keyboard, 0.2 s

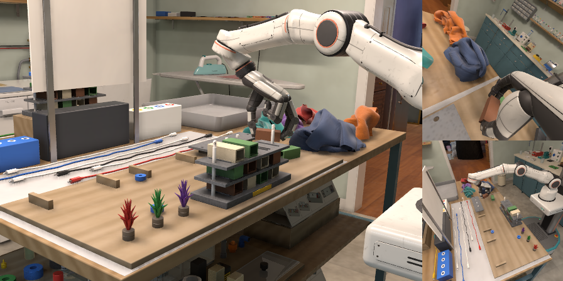R 188 310 1455, -1 100 1, 99 1 -17, 66, tips 21 22 176, 34 109 178, 9 109 178, -14 60 80, -31 60 72. Base. Camera 1233, 1 23 97, 100 -3 0

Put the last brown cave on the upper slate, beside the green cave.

> a8 r19 s36 e5 x15
